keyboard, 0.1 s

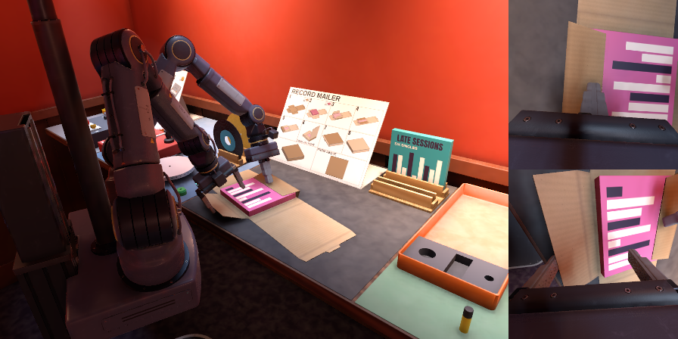R -120 567 993, 31 93 22, 77 -38 51, 110. L 14 584 1124, 20 90 -38, -83 -5 -55, 0. Base. Camera 623, -3 43 90, 100 6 0

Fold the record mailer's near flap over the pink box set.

R> d6 r10 w4 i1 q1 x1
